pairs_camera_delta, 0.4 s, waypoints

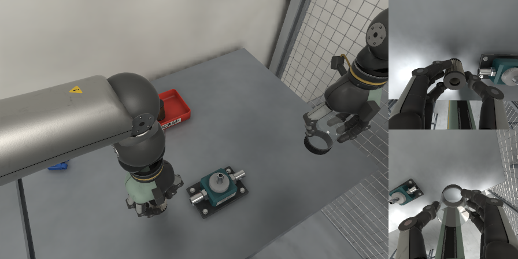R 290 0 544, -1 60 80, 99 -8 8, 52, tips 0 -35 144, 23 23 146, 0 35 146, -23 26 146. L -84 154 549, -1 60 80, 89 -35 28, 37, tips 0 29 145, 23 -11 146, 0 -26 146, -23 -7 147. Base. Camera 625, 1 -60 -80

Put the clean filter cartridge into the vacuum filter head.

R: position x=+0 y=+0 z=+0 grip=-15 thumb thumb_x=+0 thumb_y=+33 thumb_z=-11 index index_x=+0 index_y=-17 index_z=-5 middle middle_x=+0 middle_y=-19 middle_z=-4 ring ring_x=+0 ring_y=-17 ring_z=-5 | L: position x=+40 y=-44 z=-36 rotation rx=-0.2 ry=+0.0 rz=+0.1 grip=-20 thumb thumb_x=+0 thumb_y=-20 thumb_z=-7 index index_x=+0 index_y=+14 index_z=-6 middle middle_x=+0 middle_y=+11 middle_z=-3 ring ring_x=+0 ring_y=+7 ring_z=-4 | base forward=+0 left=+0 turn_left=+0.0
